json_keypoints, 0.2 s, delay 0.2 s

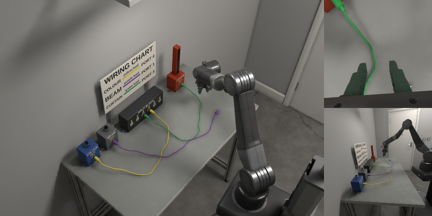R 540 -396 108, 20 -16 -97, -63 -77 0, 36. Camera -45 949 1571, 36 -56 -74, -84 -55 1
{"arm": {"points": [516.3, -375.7, 223.8, 558.1, -373.8, 107.9, 522.5, -417.2, 108.0]}}

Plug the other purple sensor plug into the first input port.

{"arm": {"points": [455.2, -347.8, 198.4, 493.1, -366.4, 82.6, 440.8, -387.1, 82.5]}}
